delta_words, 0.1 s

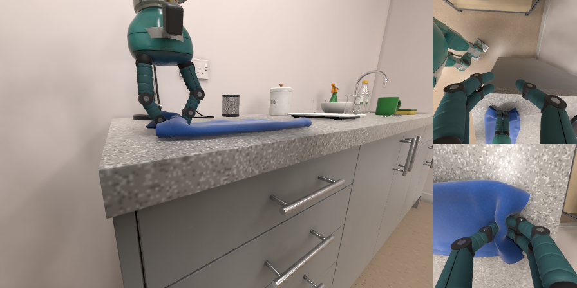R -70 22 266, 7 100 5, -86 9 -50, 9, tips 0 -18 146, 12 8 148, -12 7 149. L -246 -85 159, 0 100 0, -52 0 86, 36, tips 0 27 145, 12 -26 146, -12 -26 147. Camera 951, 0 22 98, 100 0 0

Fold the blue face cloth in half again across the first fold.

R up 10 tipaway 0 close 9t500502500i500493499m500498498 L right 0 open 1t500500500i500500500m500500500
